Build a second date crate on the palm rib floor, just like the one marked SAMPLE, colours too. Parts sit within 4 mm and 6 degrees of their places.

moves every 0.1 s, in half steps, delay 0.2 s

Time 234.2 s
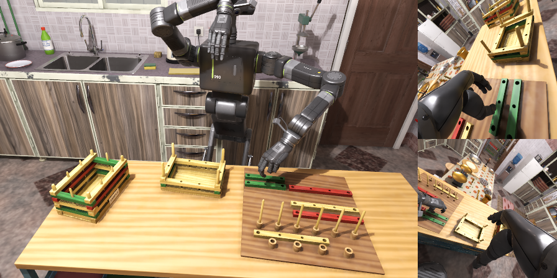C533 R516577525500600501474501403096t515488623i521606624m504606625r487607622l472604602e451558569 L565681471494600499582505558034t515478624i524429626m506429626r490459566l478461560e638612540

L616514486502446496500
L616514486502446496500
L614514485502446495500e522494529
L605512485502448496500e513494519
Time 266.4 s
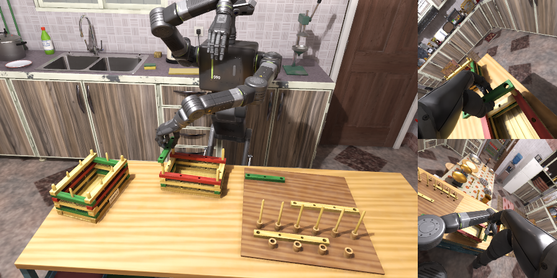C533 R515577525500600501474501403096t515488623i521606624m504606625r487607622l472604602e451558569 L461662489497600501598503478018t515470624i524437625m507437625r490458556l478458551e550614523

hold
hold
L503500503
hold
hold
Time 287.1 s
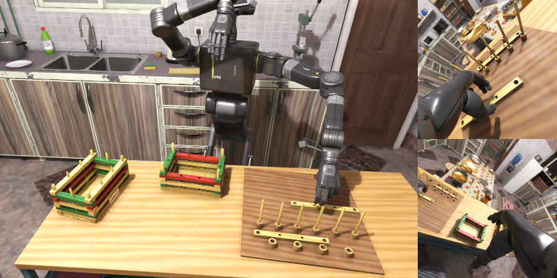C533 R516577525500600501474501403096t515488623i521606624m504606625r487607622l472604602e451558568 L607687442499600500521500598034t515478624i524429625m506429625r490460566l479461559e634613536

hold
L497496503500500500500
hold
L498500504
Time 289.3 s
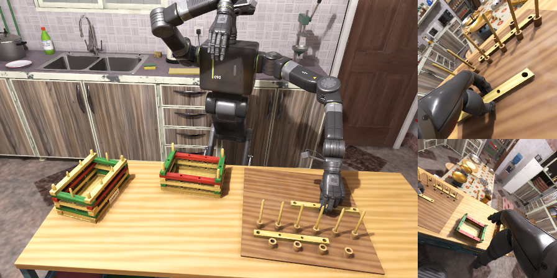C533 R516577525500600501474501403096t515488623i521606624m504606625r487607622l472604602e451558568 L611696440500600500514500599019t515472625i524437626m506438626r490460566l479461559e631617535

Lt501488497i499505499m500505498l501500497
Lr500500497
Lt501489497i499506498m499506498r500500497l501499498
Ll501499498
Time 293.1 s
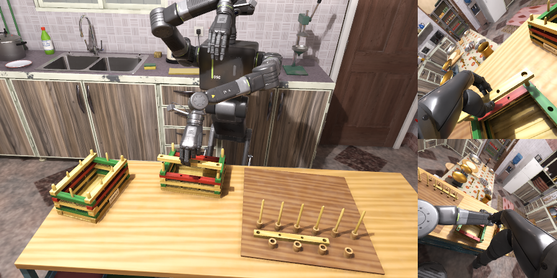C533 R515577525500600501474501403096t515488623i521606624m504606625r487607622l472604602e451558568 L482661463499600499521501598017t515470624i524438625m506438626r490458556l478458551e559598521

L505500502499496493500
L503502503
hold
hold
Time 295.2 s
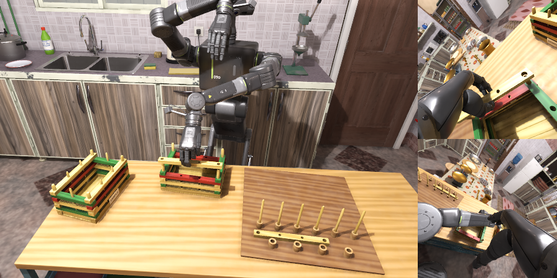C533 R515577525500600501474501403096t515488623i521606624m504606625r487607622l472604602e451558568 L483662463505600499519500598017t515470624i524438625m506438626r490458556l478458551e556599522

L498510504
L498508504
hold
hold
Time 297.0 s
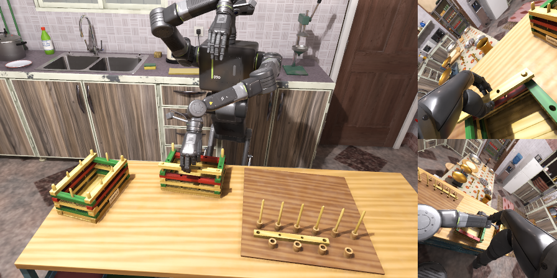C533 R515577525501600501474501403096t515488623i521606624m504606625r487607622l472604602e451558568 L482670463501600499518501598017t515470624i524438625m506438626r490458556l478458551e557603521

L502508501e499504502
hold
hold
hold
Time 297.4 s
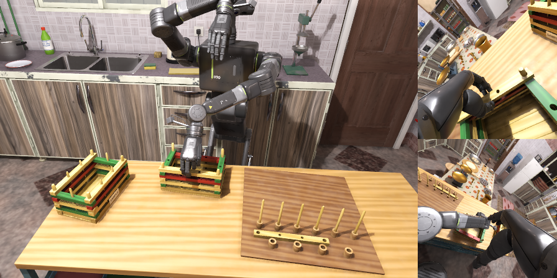C533 R515577525500600501474501403096t515488623i521606624m504606625r487607622l472604602e451558568 L482674463501600499519501598017t515471624i524438625m506438625r490458556l478458551e556605521

Lt500494499i500502500m500503499
Lt500499500i500499500m500500501
Lt500501500m500499500
Lt500501500i500498500m500498500
Lt500502500i500498500m500498499
Lt500503500i500497500m500497500
Lt500506500i500494500m500493500r500500503l501502502
Lt500504500i500494500r500501504l500501503
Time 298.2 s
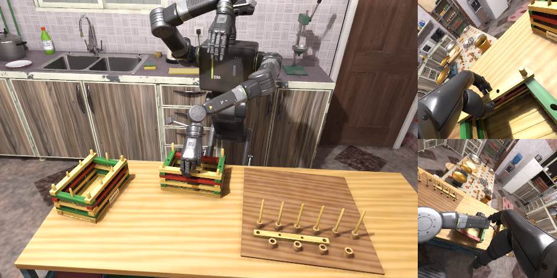C533 R515577525501600501474501403096t515488623i521606624m504606625r487607622l472604602e451558568 L483674463501600499519501598022t515473624i524436625m506436626r490458556l478458551e556605521

Lr501503504l501502506
Lr500501505l500500504
L499484502r500500504l500500502
L499458502r500499503l500500502
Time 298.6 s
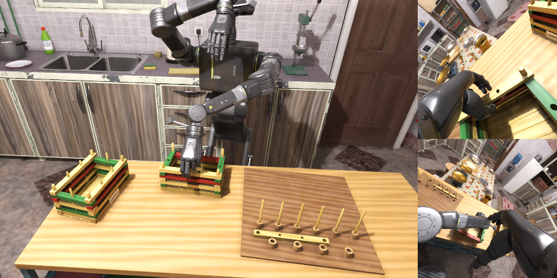C533 R515577525500600501474501403096t515488623i521606624m504606625r487607622l472604602e451558568 L483674463501600499519501598033t514477624i524429625m506429626r490459560l478460555e556605521

L499432502r500500502
L502418501r500500502
L502430501l501500501
L501462503r500500501
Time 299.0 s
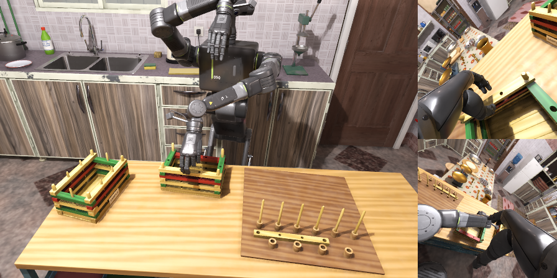C533 R515577525501600501474501403096t515488623i521606624m504606625r487607622l472604602e451558568 L482667463501600499519501598034t514478624i524429625m506429626r490459564l478460558e557602521

Ll500501501
L499498502
hold
B501500500
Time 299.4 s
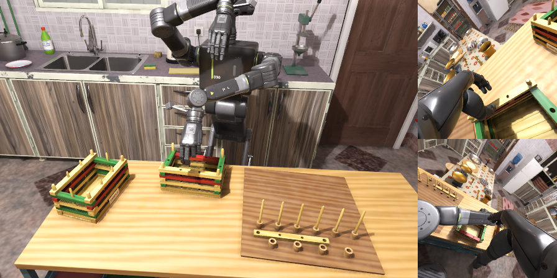C533 R515577525500600501474501403096t515488623i521606624m504606625r487607622l472604602e451558568 L483658463501600499518501598034t514478624i524429625m506429626r490460566l479461559e558598521

B508501500
B520503500
B533505500
L500506489502502501500 B542506500
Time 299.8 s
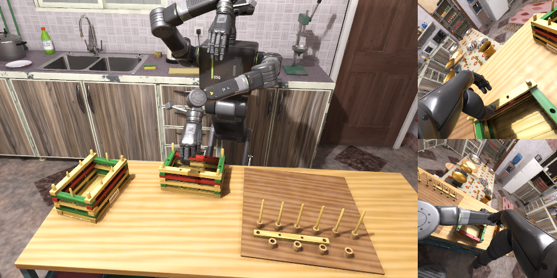C533 R515577525500600500474501403096t515488623i521606624m504606625r487607622l472604602e451558567 L482658462501600499518501598034t514478624i524429625m506429626r490460566l478461560e558598521

B548506500
B546506500
B539505500
B526504500
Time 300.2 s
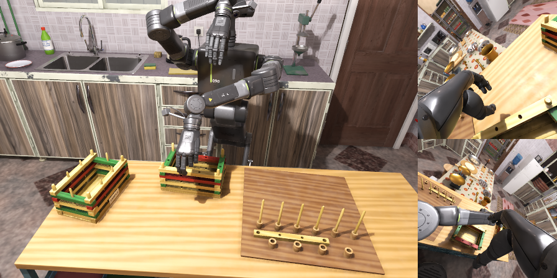C533 R513577508501600501474501403096t515488623i521606624m504606625r487607622l472604602e449558551 L480658445501600499519501598034t514478624i524429625m506429626r490460566l478461560e556598505

L502488516 B513502500
hold
hold
hold
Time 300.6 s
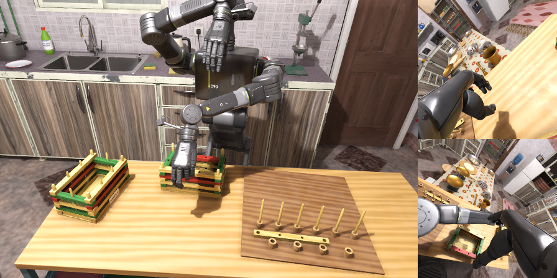C533 R512577495501600501474501403096t515488623i521606624m504606625r487607622l472604602e447558540 L479659432501600500519500598034t514478624i524429625m506429626r490460566l478461560e555597492

hold
hold
hold
hold
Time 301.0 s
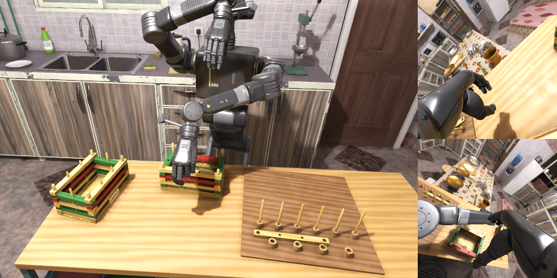C533 R512576498500600500474500403096t515488623i521606624m504606625r487607622l472604602e447558540 L479658434501600499519501598034t514478624i524429625m506429626r490460566l478461560e554598493

hold
hold
hold
L526500496t501495500i500504500m500504500
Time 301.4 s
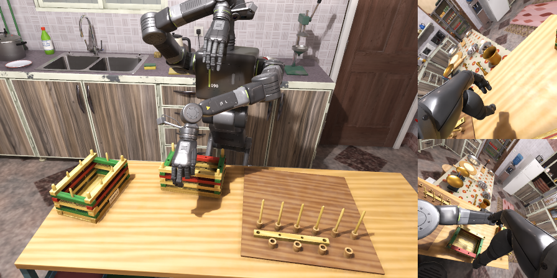C533 R512577497500600501474501403096t515488623i521606624m504606625r487607622l472604602e447558540 L479658434501600499519501598034t514478624i524429625m506429626r490460566l478461560e554598493

L555502489t501496500i500502500m500503499
L593500482500498500500t500498500
L616500479t500499500i500501500m500502500e602486488
L631500477500496500500t500495499i500503500m500503500r500500499l501500499e612486495
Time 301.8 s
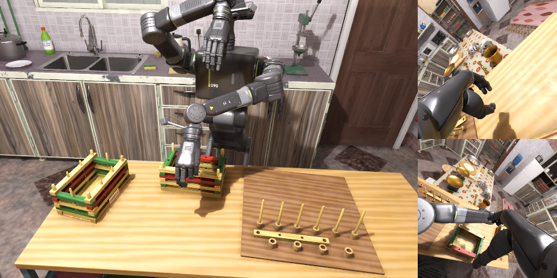C533 R511577497501600501474501403096t515488623i521606624m504606625r487607622l472604602e447558540 L483659433501600499519501598028t515474624i524431625m506432625r490460566l478461560e559597491

L630502479t500499500i500501500m501500500r500500501l501500500e611496501
L630500479502498501500t500495499i500503499m500502499r500500499l501500499e609500507
L630500479502498501500t500502500i500501500m500499500r500500501l500500501e605502514
L630500479i500500501e599500520
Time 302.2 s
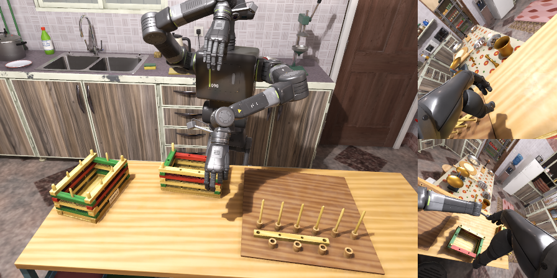C533 R512577497500600501474501403096t515488623i521606624m504606625r487607622l472604602e447558540 L508659428501600499517501598023t515471624i524433625m506434625r490460566l479461559e581595490

L627502480500498500500t500503501i500499501e591506523
L628500478500498500500e586508527
L631500477500496500500e582508532
L631500477e575510533
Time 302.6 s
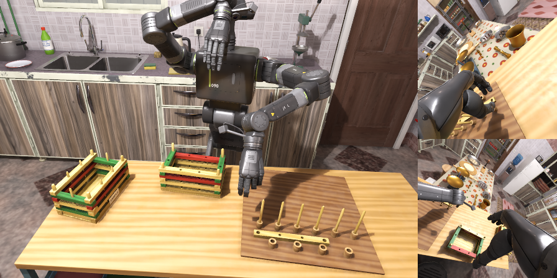C533 R512577497500600501474501403096t515488623i521606624m504606625r487607622l472604602e447558540 L534660423500600500516500599025t515473624i524433626m506433625r490460566l479461560e602595494

L631500477e569516533
L623500478502498501500e560514533
L608500482e545512527
L576498488500498500500e528508517
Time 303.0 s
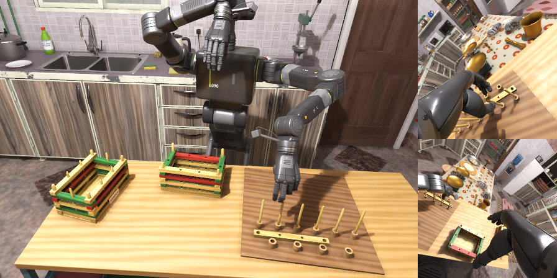C533 R512577497500600501474501403096t515488623i521606624m504606625r487607622l472604602e447558540 L561660418500600500515500599025t515473625i524433626m506433625r490460566l479461560e618598500

L546498494
L521496498
hold
hold
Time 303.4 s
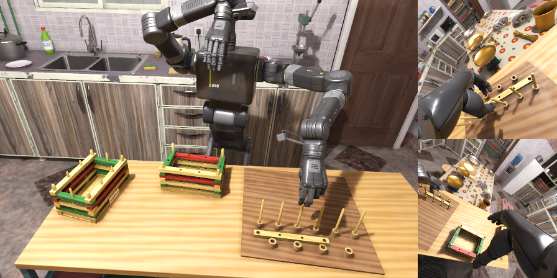C533 R512577497500600501474501403096t515488623i521606624m504606625r487607622l472604602e447558540 L579661415499600500513500599025t515473625i524433626m506433625r490460566l479461560e625599504

L497498503
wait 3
L497496503
L494496504
hold
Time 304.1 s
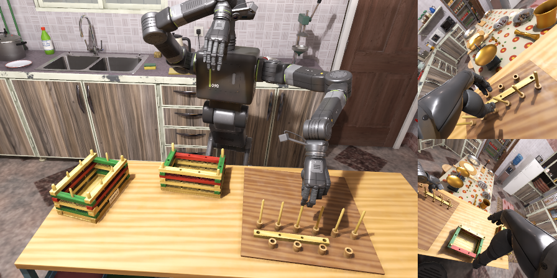C533 R512577497500600501474501403096t515488623i521606624m504606625r487607622l472604602e447558540 L580661414500600500513500599025t515473625i524433626m506433625r490460566l479461560e625600505

hold
hold
L502508501
L503518499
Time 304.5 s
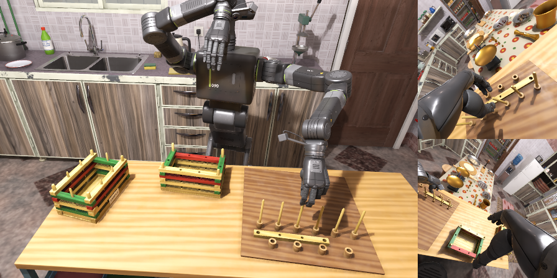C533 R512577497500600501474501403096t515488623i521606624m504606625r487607622l472604602e447558540 L579661414500600500513500599025t515473625i524433626m506433625r490460566l479461560e625600505

L502526501
L499526502
L499524502
L498522504
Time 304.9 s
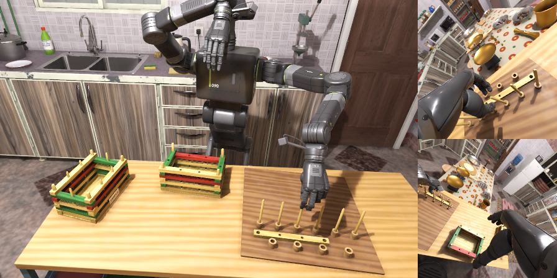C533 R512577497500600501474501403096t515488623i521606624m504606625r487607622l472604602e447558540 L580665414500600500513500599025t515473625i524433626m506433625r490460566l479461560e625601504

L498512504
hold
L499496502
Lt500496500i500504500m500502501
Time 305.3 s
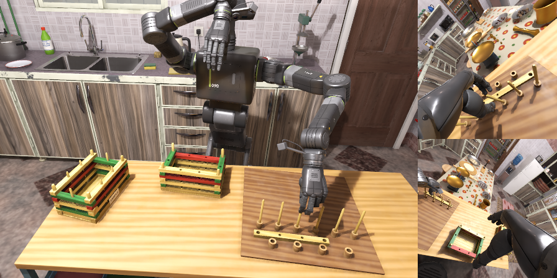C533 R512577497500600501474501403096t515488623i521606624m504606625r487607622l472604602e447558540 L580669414500600500513500599025t515473625i524433626m506433625r490460566l479461560e624603504

Lt500494500i500507500m500504501
Lt500494500m500505500
Lt500495500i500507500m500506500
Lt500495500i500507500m500506500
Lt500495500i500507500m500506500
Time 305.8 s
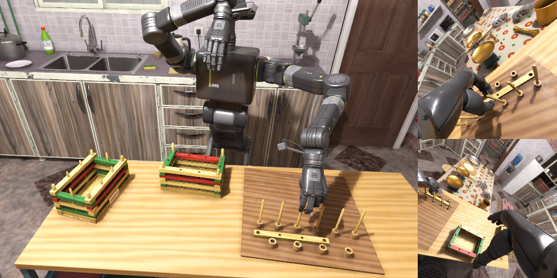C533 R512577497500600501474501403096t515488623i521606624m504606625r487607622l472604602e447558540 L580669414500600500513500599014t515468625i524440626m506437626r490460566l479461560e624603504

Lt500495499i500507499m500506499
Lt500495499m500506499
Lt500497500m500506500
Lt500499500m500500499r500500499l500500499
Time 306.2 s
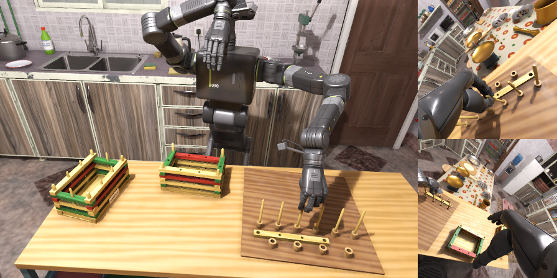C533 R512577497500600501474501403096t515488623i521606624m504606625r487607622l472604602e447558540 L580669414500600500513500599001t515462624i524448626m506445626r490460566l479461560e624603504

Lm500499499r500500498
Ll500500498
hold
Lt500498499m500502499
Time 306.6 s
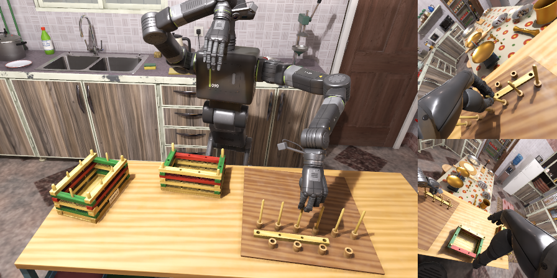C533 R512577497500600501474501403096t515488623i521606624m504606625r487607622l472604602e447558540 L580669414500600500513500599000t515462625i524450625m506445625r490460565l478461559e624603504

R485498509e487494510 L498482504
R459498519500502500500e462482531 L498454504
R430496530e435472557 L488420508498502499500
R410496541500504500500e422470577 L468396519500506500500
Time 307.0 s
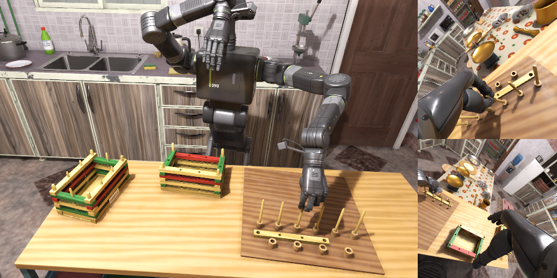C533 R510577497500600501474501403096t515488623i521606624m504606625r487607622l472604602e446558540 L580667414500600500513500599000t515462624i524450625m506445625r490460564l478461558e624603504

R399496545e420476587 L439398534500514500500
R397498544500504500500e419494578 L410424550500522500500
R398498542500504500500e422514562 L392454561501528498500
R401498541500504500500e428518564 L387468564501532498500
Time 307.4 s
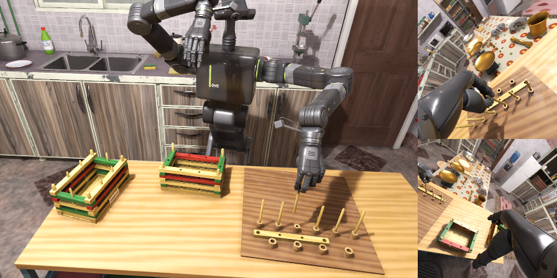C533 R492577505500600501472501404096t515488623i521606624m504606625r487607622l472604602e431553555 L572649418500600500520500598000t515462624i524450625m506445625r490460564l478461558e625596505

R402498540500504500500e433518573 L387472564500532500500e473478488
R399496541e435526572 L385472567502530501500e467476485
R398496542500504500500e438536562 L382470568502530501500e460476482
R398498542e444542558 L383472566500530500500e454480480
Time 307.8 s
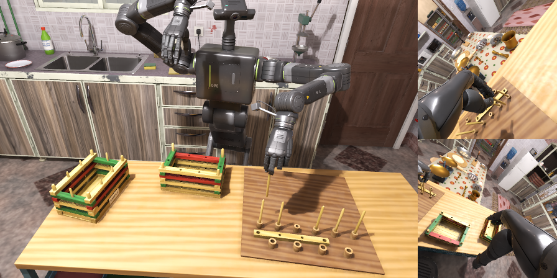C533 R472577512501600500469500405096t515488623i521606624m504606625r487607622l472604602e416556569 L549643431500600500540500592000t515462624i524450625m506445625r490460564l478461558e621592504

R401498541501504503500 L384472565499530502500e450480480
R401498541501504503500 L385472567500530500500e444480479
R403498542500504500500 L385468567500530500500e436476481
R402498544500504500500 L384470569502532501500e432480481
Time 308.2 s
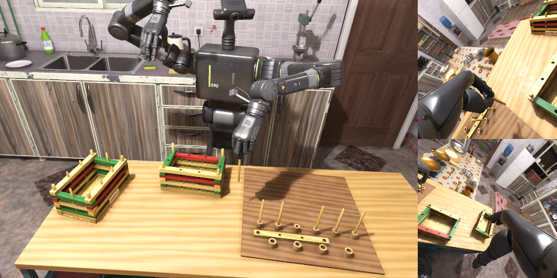C533 R452577520500600500467501406096t515488623i521606624m504606625r487607622l472604602e404564582 L525637444500600500558500581000t515462624i524450625m506445625r490460564l478461558e612587500

R403500542500504500500 L389482567502530501500e429486482
R403498540499504502500 L396502561500530500500e429496482
R403498540501504503500 L421524546499522502500
R406498539501504503500 L458542525
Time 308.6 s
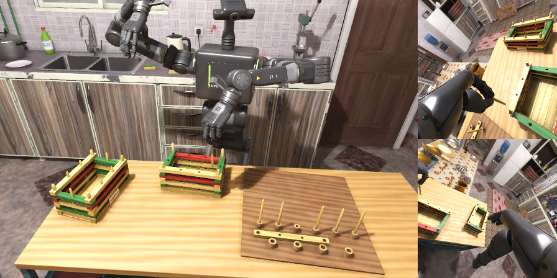C533 R432577529501600500464500407096t515488623i521606624m504606625r487607622l472604602e396575593 L502633458501600500574499567000t515462624i524450625m506445625r490460564l478461558e598583496

R409498538502504501500 L490540509501502503500
R410498539500504500500 L502522501
R421498535500504500500
R442498527
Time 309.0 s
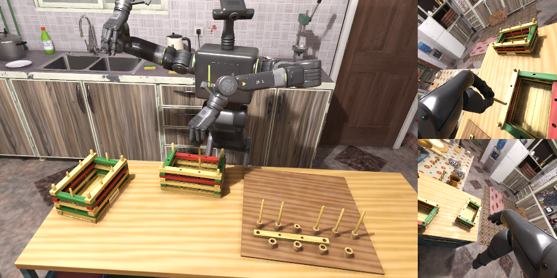C533 R411577537501600501462501408096t515488623i521606624m504606625r487607622l472604602e391584602 L493640463500600500579500561000t515462624i524450625m506445625r490460564l478461558e591585493

R465498515
R489498506
hold
hold
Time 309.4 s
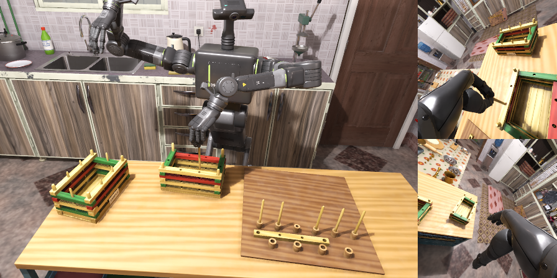C533 R400577541501600500461501408096t515488623i521606624m504606625r487607622l472604602e390590607 L493640463500600500579500561000t515462624i524450625m506445625r490460564l478461558e591586493

hold
hold
hold
R504496502 L504498500
R505494502 L507500499
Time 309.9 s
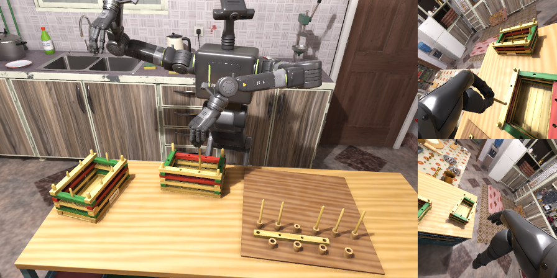C533 R400577541501600500461501408096t515488623i521606624m504606625r487607622l472604602e390590607 L493640463500600500579500561000t515462624i524450625m506445625r490460564l478461558e591586493

hold
hold
hold
hold
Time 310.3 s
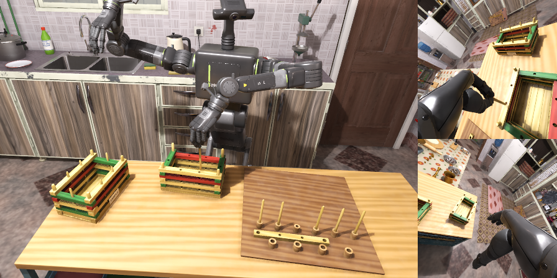C533 R401577541501600500461501408096t515488623i521606624m504606625r487607622l472604602e390590607 L494641462500600500579500561000t515462624i524450625m506445625r490460564l478461558e591586493

L500502500501500503500
L501506498501500507500
L501506498
L503504499
L502502501
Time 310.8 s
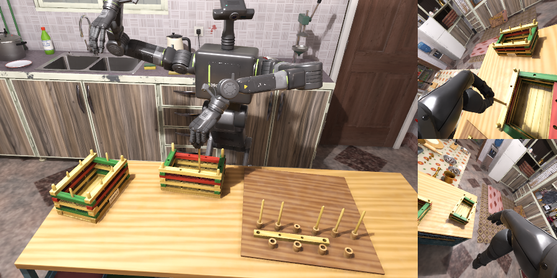C533 R401577542501600500461501408096t515488623i521606624m504606625r487607622l472604602e390590607 L493642462497600501579502561000t515462624i524450625m506445625r490460564l478461558e592587493

R502498501
hold
hold
hold
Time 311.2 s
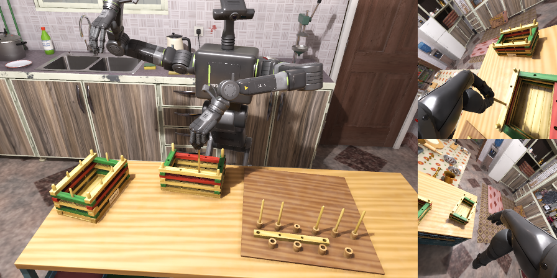C533 R401577541501600500461501408096t515488623i521606624m504606625r487607622l472604602e390590607 L493642462497600501579502561000t515462624i524450625m506445625r490460564l478461558e592588493

L504508502
L504516502
L504520500
L504516500499500502500
L504510500
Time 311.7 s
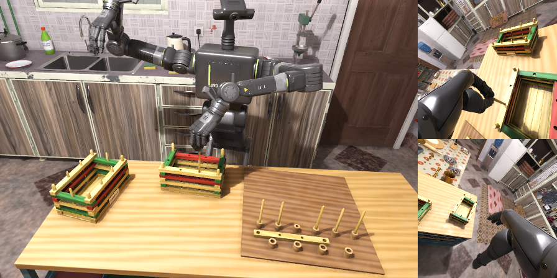C533 R401577541501600500461501408096t515488623i521606624m504606625r487607622l472604602e390590607 L493645462497600501579502561000t515462624i524450625m506445625r490460564l478461558e592589493

hold
hold
hold
L502518501
L502538501e497512497
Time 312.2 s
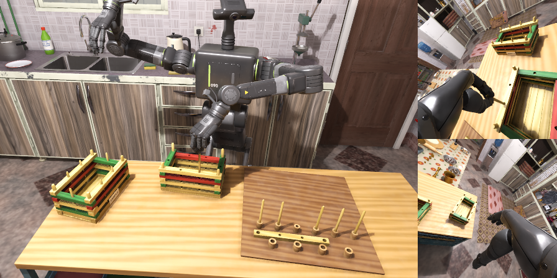C533 R401577541501600500461501408096t515488623i521606624m504606625r487607622l472604602e390590607 L494647462496600501579503561000t515462624i524450625m506445625r490460564l478461558e593590492

L504550502e493518495
L504548500e493518495
L502550501
L502548501
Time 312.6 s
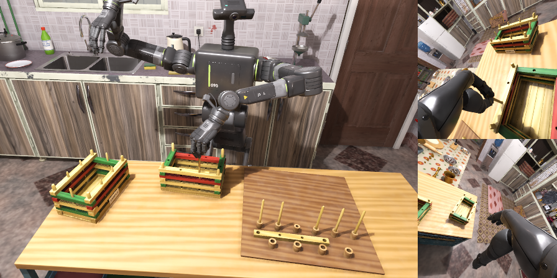C533 R401577541501600500461501408096t515488623i521606624m504606625r487607622l472604602e390590607 L494653462496600501579503561000t515462624i524450625m506445625r490460564l478461558e592592492

L502542501
L503534499
L502528501
L504522502
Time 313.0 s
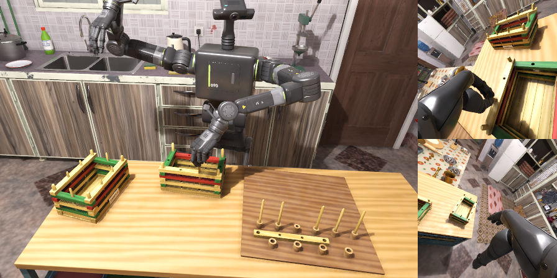C533 R401577541501600500461501408096t515488623i521606624m504606625r487607622l472604602e390590607 L494663462496600501579502561000t515462624i524450625m506445625r490460564l478461558e591597491

L504520502
L504520502
L502512501
hold
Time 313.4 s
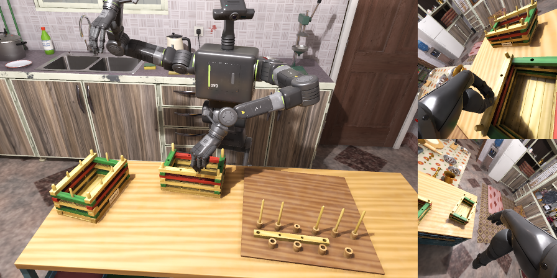C533 R401577541501600500461501408096t515488623i521606624m504606625r487607622l472604602e390590607 L494668462496600501579503561000t515462624i524450625m506445625r490460564l478461558e591600490

L502498501
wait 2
Lt500499500m500501500
Lt500501500m500501500
Li500499500m500499500
Lt500502500i500498500m500498500
Lt500502500i500497500m500497500
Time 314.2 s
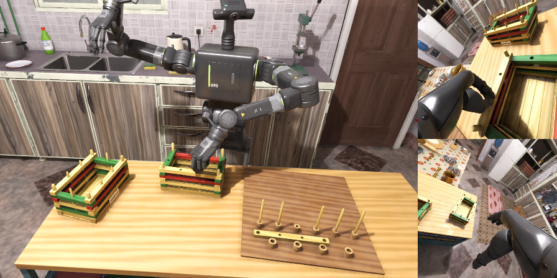C533 R401577541501600500461501408096t515488623i521606624m504606625r487607622l472604602e390590607 L494670462496600501579503561000t515463624i524450625m506445625r490460564l478461558e591602490

Lt500503500i500496500m500496500
Lt500508500i500487500m500492500r500500501l500500501
Lt500509500i500486500m500491500
Lt500506500r500500501
